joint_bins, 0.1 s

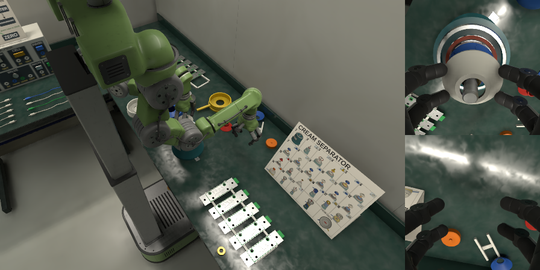R joints 3 -19 54 68 133 130 25, 457 -215 942, 0 0 -100, -26 96 0, 64, tips 19 -40 141, 18 40 141, -18 39 141, -18 -40 141. L joints -48 -44 62 95 119 149 22, 257 2 999, -1 0 -100, 81 58 0, 56, tips 18 36 136, 18 -36 137, -18 -36 137, -18 36 137. Torso joints 848. Base. Camera -136 -773 1919, 34 54 -77, 83 -55 -2

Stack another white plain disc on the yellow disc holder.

128 128 128 128 128 128 128 129 128 128 128 128 128 128 128 128 128 128 128 128 128 129 127 128 129 127 129 84 128 128 128 128 128 128 128 128 128 128 128 128 128 128 128 128
